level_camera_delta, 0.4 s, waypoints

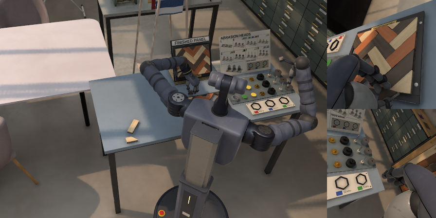R 788 1170 1399, 0 100 0, 47 0 88, 96, tips 15 -12 123, 21 106 124, 4 106 125, -13 107 122, -28 104 102. L 257 1466 1589, 0 100 0, -80 0 60, 13, tips 15 -30 124, 24 -57 126, 6 -59 125, -10 -43 56, -22 -42 51. Base. Camera 1530, 3 72 69, 100 -5 0

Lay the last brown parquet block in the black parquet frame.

R500500500t500500500 L577504506501553500487t501489497i498507498m500505498r499500500l500500500 B500500500
